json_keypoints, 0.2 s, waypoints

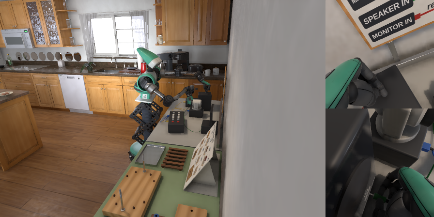R 549 -32 36, 45 37 -81, -1 -91 -42, 0, tips 16 35 106, 19 55 109, 7 45 62, -10 43 56, -22 42 51. L 663 -31 203, 1 -22 -98, -100 -2 -1, 0, tips 9 -53 119, 19 -37 120, 6 -45 63, -10 -43 56, -22 -42 51. Base. Camera 556 -2178 899, -16 91 -38, 99 16 -3
{"right": {"points": [495.2, -77.1, 133.3, 549.0, -23.2, 40.1, 548.8, -41.6, 31.5], "thumb": [16.2, 34.8, 106.2], "index": [19.1, 55.0, 108.9], "middle": [6.5, 45.4, 62.1], "ring": [-10.0, 43.3, 55.9], "little": [-22.0, 41.8, 50.8]}, "left": {"points": [661.8, -5.6, 319.8, 652.8, -31.6, 202.6, 672.8, -31.2, 202.7], "thumb": [9.2, -52.9, 119.0], "index": [19.1, -37.4, 120.0], "middle": [6.3, -45.4, 63.3], "ring": [-9.8, -43.4, 56.2], "little": [-21.9, -42.1, 51.2]}, "base": [0.0, 0.0, 0.000]}

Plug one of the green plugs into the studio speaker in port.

{"right": {"points": [487.2, -78.3, 134.0, 541.7, -25.0, 40.8, 541.3, -43.1, 32.3], "thumb": [21.0, 50.7, 97.2], "index": [22.0, 39.0, 98.0], "middle": [6.5, 44.5, 63.0], "ring": [-10.1, 43.6, 55.7], "little": [-21.3, 40.9, 51.6]}, "left": {"points": [665.3, -5.3, 311.9, 655.1, -31.1, 194.8, 675.1, -30.8, 194.7], "thumb": [18.1, -67.8, 111.9], "index": [22.2, -24.4, 111.9], "middle": [6.4, -44.2, 63.8], "ring": [-10.0, -42.8, 56.4], "little": [-21.2, -41.1, 52.0]}, "base": [0.1, 0.0, 0.000]}
